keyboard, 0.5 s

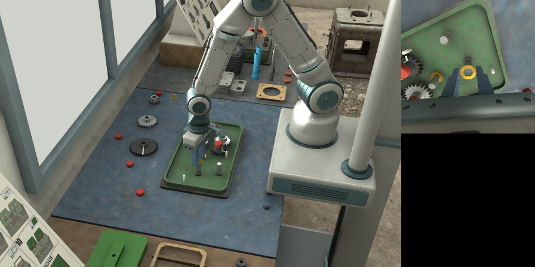R -1 972 1165, 0 100 0, -50 0 -86, 28. Base. Camera 1039, 0 60 80, 100 -1 0

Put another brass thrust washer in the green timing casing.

> f12 x5
